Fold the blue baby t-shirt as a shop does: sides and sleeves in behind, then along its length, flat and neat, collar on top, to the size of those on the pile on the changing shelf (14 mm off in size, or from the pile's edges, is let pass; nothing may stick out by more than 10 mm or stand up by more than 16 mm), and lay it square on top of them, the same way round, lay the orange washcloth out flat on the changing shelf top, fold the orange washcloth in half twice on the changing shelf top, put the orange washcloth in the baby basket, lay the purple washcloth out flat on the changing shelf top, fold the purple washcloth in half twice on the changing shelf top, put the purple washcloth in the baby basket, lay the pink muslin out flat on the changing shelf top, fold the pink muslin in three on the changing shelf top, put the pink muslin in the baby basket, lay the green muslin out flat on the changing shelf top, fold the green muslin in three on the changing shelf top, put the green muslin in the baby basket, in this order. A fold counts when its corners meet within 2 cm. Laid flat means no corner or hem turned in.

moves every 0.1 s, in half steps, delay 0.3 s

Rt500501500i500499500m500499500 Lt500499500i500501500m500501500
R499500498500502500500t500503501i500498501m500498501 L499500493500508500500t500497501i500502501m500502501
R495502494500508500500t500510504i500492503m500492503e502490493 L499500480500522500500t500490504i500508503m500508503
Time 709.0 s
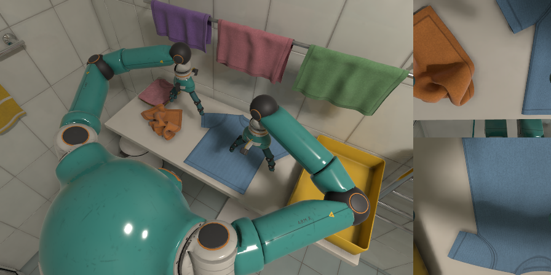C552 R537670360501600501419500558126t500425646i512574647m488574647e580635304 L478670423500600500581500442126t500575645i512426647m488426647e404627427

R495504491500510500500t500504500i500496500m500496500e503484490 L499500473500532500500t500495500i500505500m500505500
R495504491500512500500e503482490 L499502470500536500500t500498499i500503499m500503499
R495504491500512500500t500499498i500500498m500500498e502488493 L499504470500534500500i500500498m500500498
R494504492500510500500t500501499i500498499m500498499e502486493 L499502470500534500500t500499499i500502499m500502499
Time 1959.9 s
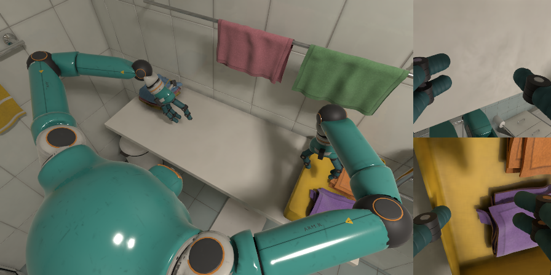C552 R596679351521596479580471447058t500462645i512538646m488538647e579612290 L474673408553582480570444456060t500539645i512462647m488463647e370611409

R490520500473506486500
R490524500473504486500t500497501
R494516502483502491500t500496500
hold
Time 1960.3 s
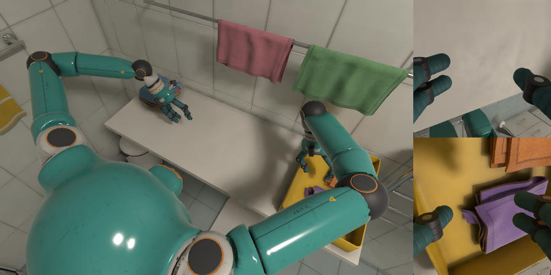C552 R594682351528587460574453452058t500463645i512538646m488538647e575614302 L474673408553582480570444456060t500539645i512462647m488463647e370611409

hold
hold
R500498500507498505500t500499500
R500492500516496513500t500504500i500497500m500497500
R503484500520496515500t500511498i500493499m500492499
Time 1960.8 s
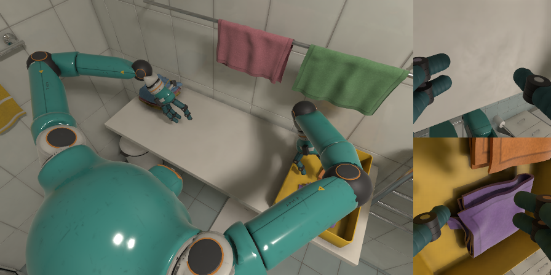C552 R594684351531583453572448454060t500460646i512538646m488538647e573616307 L474673408553582480570444456060t500539645i512462647m488463647e370612409

R500482500521496517500t500512498i500492499m500491499
R498482501519496518500t500501500i500499500m500499500
R498480501521496517500t500503500i500496500m500496500
R494480505521498514500t500498501i500501501m500501501
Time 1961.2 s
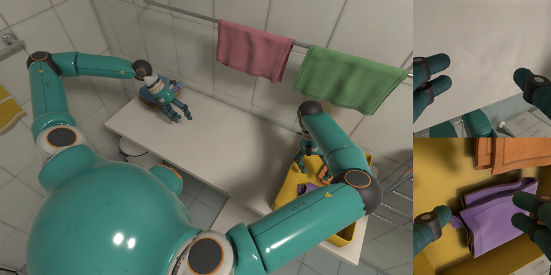C552 R594682351526589462576457452054t500464645i512535646m488535646e576614301 L474673409553582480570444456060t500539645i512462647m488463647e370612409

R488480507523498513500
R480480511524498511500t500499501i500500501
R474478513524498511500m500499500
R468476518524498511500t500504499i500497499m500496499
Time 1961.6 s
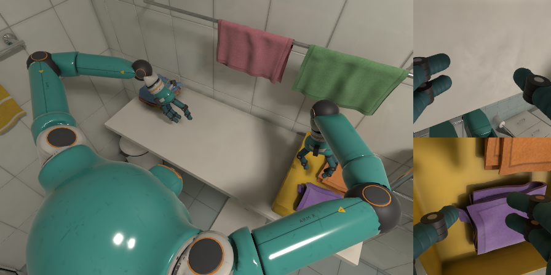C552 R593678352516596477582474448044t500469645i512531646m488530646e578612292 L474673408553582480570444456060t500539645i512462647m488463647e370612409

R465476517522498511500t500501500i500499500m500499500
R476484512513500507500
R491494505505500503500
hold
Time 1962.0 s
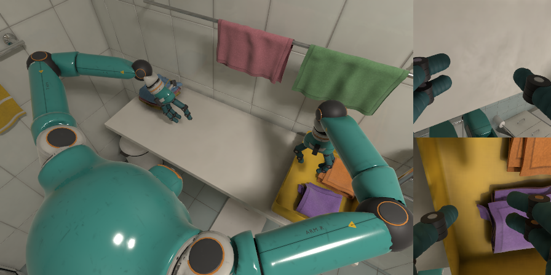C552 R586673356507600497584492447043t500470645i512530646m488529646e580610283 L474673408553582480570444456060t500539645i512462647m488463647e370612409

hold
R485508510501500502500t500501500i500499500m500499500
R468516521502498503500t500501500
R466520522502496503500t500504499i500497499m500496499
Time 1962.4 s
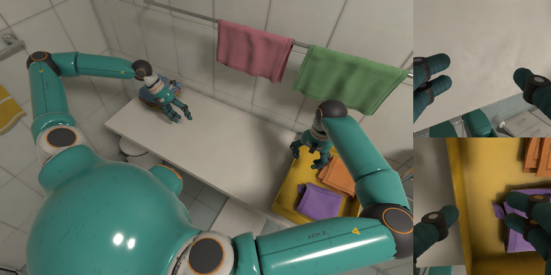C552 R584672357505600501585497447044t500469645i512530647m488530647e580610282 L474673408553582480570444456060t500539645i512462647m488463647e370612409

R477520516502498503500t500502500i500498500m500498500
R489522509t500504499i500497499m500497499
R497522502t500500501i500499500m500499500
R500522500
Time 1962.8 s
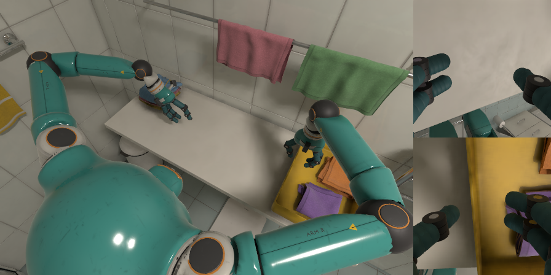C552 R578675361503600503585499448040t500471645i512529646m488528646e580612286 L474673409553582480570444456060t500539645i512462647m488463647e370612409

R500524500t500499500
R500526500i500499501
R500528500t500501500i500501500
R500530500t500504500i500498500m500498500e500506503
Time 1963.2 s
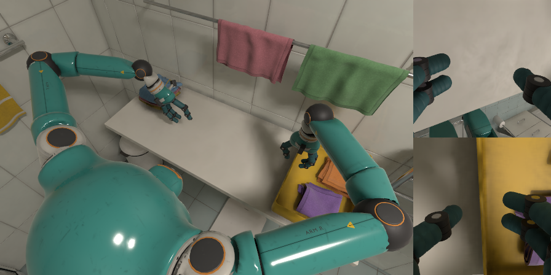C552 R577680362502600503585500448038t500472646i512527646m488526646e580614286 L474673408553582480570444456060t500539645i512462647m488463647e370611409

R500528500t500499500i500499500m500501500
R500516500t500499500m500500501
Rt500499500
hold
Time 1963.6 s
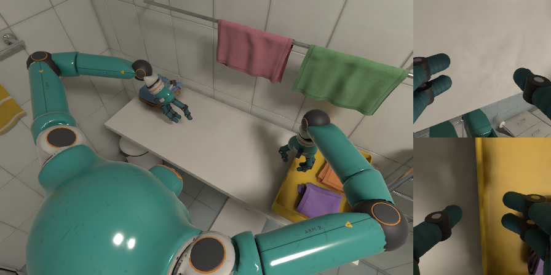C552 R578686361502600503586500448035t500474645i512527646m488526646e580616287 L474673408553582480570444456060t500539645i512462647m488463647e370611409

hold
Ri500499500m500498499
Rt500504499i500496499m500495498
Rt500503500i500497500m500497500
Rt500502500m500498500
Rt500504499i500496499m500496499
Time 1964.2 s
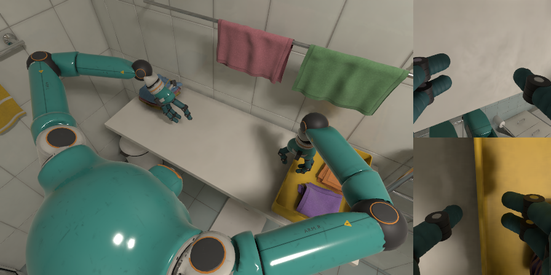C552 R577688361502600503586500448036t500473645i512526647m488525647e580616287 L474673408553582480570444456060t500539645i512462647m488463647e370611409

Rt500501500i500499500m500499500
Rt500503500i500497500m500497500
Rt500500501i500500501m500501501
Rt500502500i500498500m500498500
Rt500502500i500498500m500498500
hold
Rt500505499i500496499m500496499
